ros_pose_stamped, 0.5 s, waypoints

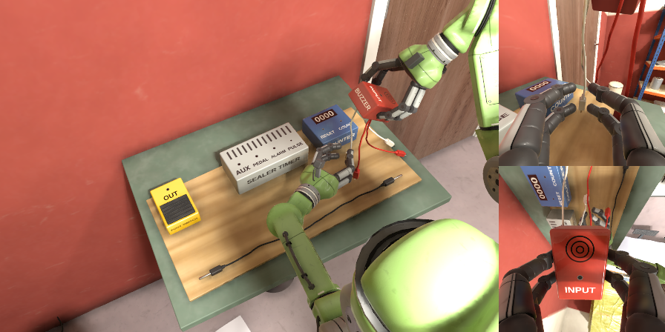R 504 -136 287, 24 63 -74, -97 9 -23, 63, tips 19 -41 146, 18 38 146, -18 37 146, -18 -42 146. L 527 -80 105, 40 -91 -9, -91 -40 0, 16, tips 19 16 147, 18 -16 147, -18 -16 146, -18 16 146. Base. Camera 25 379 956, 56 -23 -80, -47 -88 -8
right_pose: {position: {x: 0.5040, y: -0.1358, z: 0.2869}, orientation: {x: -0.657, y: 0.663, z: 0.149, w: 0.327}}
right_gripper: {position: 0.0630}
right_thumb: {thumb_x: 0.0187, thumb_y: -0.0410, thumb_z: 0.1463}
right_index: {index_x: 0.0184, index_y: 0.0381, index_z: 0.1461}
right_middle: {middle_x: -0.0184, middle_y: 0.0370, middle_z: 0.1464}
right_ring: {ring_x: -0.0184, ring_y: -0.0421, ring_z: 0.1464}
left_pose: {position: {x: 0.5271, y: -0.0802, z: 0.1054}, orientation: {x: 0.618, y: -0.403, z: 0.566, w: 0.368}}
left_gripper: {position: 0.0165}
left_thumb: {thumb_x: 0.0186, thumb_y: 0.0160, thumb_z: 0.1470}
left_index: {index_x: 0.0184, index_y: -0.0165, index_z: 0.1465}
left_middle: {middle_x: -0.0184, middle_y: -0.0162, middle_z: 0.1459}
left_ring: {ring_x: -0.0184, ring_y: 0.0161, ring_z: 0.1463}
base: {forward: 0.0000, left: 0.0000, turn_left: 0.000}

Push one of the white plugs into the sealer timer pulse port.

right_pose: {position: {x: 0.5034, y: -0.1360, z: 0.2889}, orientation: {x: -0.657, y: 0.663, z: 0.149, w: 0.327}}
right_gripper: {position: 0.0482}
right_thumb: {thumb_x: 0.0185, thumb_y: -0.0106, thumb_z: 0.1385}
right_index: {index_x: 0.0194, index_y: -0.0059, index_z: 0.1301}
right_middle: {middle_x: -0.0174, middle_y: -0.0060, middle_z: 0.1304}
right_ring: {ring_x: -0.0174, ring_y: 0.0004, ring_z: 0.1335}
left_pose: {position: {x: 0.5267, y: -0.0801, z: 0.1056}, orientation: {x: 0.618, y: -0.403, z: 0.566, w: 0.368}}
left_thumb: {thumb_x: 0.0187, thumb_y: 0.0161, thumb_z: 0.1470}
left_index: {index_x: 0.0184, index_y: -0.0161, index_z: 0.1465}
left_middle: {middle_x: -0.0184, middle_y: -0.0166, middle_z: 0.1466}
left_ring: {ring_x: -0.0184, ring_y: 0.0166, ring_z: 0.1464}
base: {forward: 0.0001, left: 0.0000, turn_left: 0.000}
